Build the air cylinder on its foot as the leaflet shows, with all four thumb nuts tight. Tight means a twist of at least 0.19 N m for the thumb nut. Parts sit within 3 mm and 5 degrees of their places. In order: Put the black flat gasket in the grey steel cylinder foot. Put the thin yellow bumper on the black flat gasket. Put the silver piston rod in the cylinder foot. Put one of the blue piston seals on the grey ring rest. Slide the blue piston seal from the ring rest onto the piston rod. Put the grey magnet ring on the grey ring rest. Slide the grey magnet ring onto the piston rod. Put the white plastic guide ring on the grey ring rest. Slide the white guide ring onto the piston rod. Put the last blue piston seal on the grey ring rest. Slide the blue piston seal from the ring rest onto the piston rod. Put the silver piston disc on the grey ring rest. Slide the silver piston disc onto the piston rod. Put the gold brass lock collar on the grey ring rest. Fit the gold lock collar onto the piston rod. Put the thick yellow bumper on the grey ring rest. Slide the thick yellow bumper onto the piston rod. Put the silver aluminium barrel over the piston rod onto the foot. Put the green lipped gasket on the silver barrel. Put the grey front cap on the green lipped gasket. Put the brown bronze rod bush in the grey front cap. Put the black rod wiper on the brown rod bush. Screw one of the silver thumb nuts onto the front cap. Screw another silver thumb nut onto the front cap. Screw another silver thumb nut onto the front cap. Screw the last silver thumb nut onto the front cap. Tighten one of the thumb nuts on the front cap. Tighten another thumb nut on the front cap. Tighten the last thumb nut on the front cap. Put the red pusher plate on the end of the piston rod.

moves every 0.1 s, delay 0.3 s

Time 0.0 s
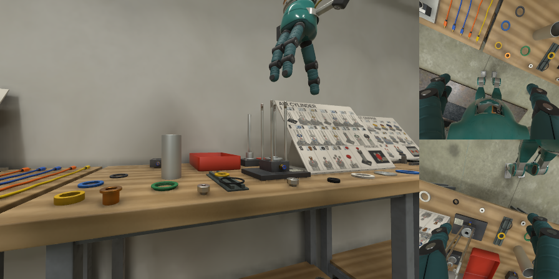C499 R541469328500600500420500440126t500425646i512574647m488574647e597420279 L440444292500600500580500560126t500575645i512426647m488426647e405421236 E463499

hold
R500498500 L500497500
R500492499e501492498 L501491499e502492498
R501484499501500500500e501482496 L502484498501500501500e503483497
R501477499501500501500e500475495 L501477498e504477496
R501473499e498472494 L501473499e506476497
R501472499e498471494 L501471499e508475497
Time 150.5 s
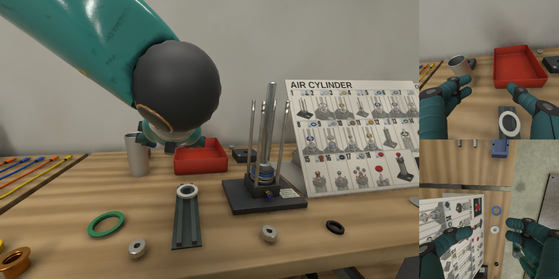C517 R647501333500600500522500403050t500466631i512533632m488533632e615459268 L477530331475547585596521517060t500539645i512462646m488462646e434458275 E491517

L507524494501500500500
L505520497e510514501
L502512500e505506500
hold
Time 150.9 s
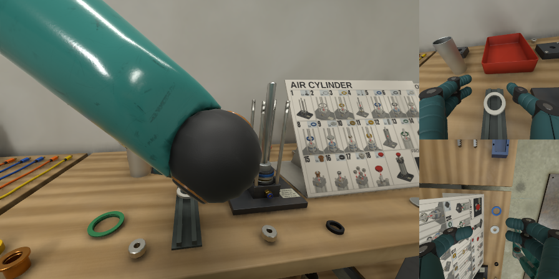C517 R647501333500600500522500403050t500466631i512533632m488533632e615459268 L483542326475547585597520517060t500540645i512462646m488462646e440468276 E491517

hold
hold
hold
hold
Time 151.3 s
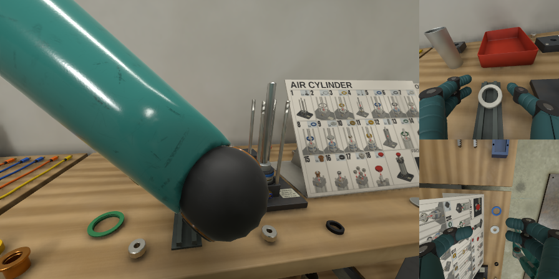C517 R647501333500600500522500403050t500466631i512533632m488533632e615459268 L484547326476546585597520517061t500540645i512462647m488462646e442470276 E491517

L500499500
L500497499
hold
hold
hold
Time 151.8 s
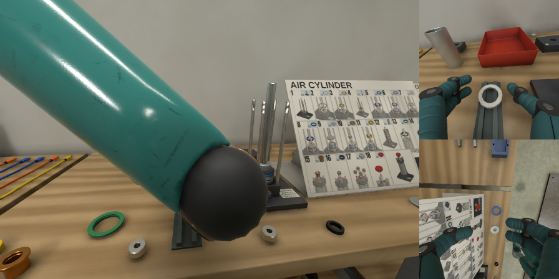C517 R647501333500600500522500403050t500466631i512533632m488533632e615459268 L484546326476546585597520517061t500540645i512462647m488462646e442470276 E491517

L498504502
L498508503500500499500
L498510503
L498509502
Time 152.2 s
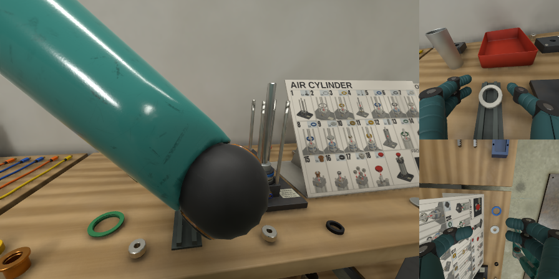C517 R647501333500600500522500403050t500466631i512533632m488533632e615459268 L484547326475546585597520517061t500540645i512462647m488462646e442470276 E491517

L498508501499501500500
L499507500
L499506500500500500500
L500506499
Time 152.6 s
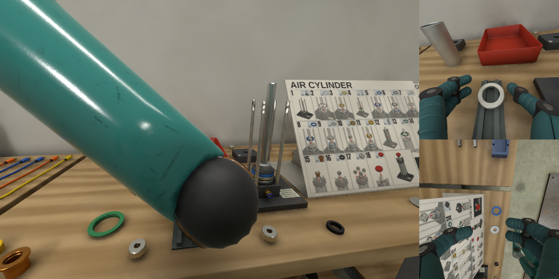C517 R647501333500600500522500403050t500466631i512533632m488533632e615459268 L483551327476547585597519516061t500540645i512462647m488462646e441473276 E491517

hold
hold
hold
Lt500491500m500508501
